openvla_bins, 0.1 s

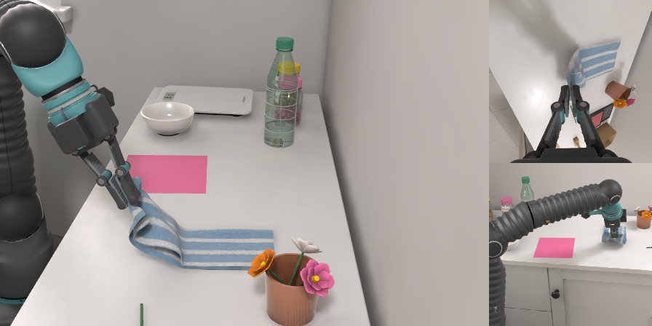R -160 43 766, 44 85 29, 90 -39 -21, 3. Camera 460, 3 -90 -43

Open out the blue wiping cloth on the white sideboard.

118 139 134 128 130 122 0
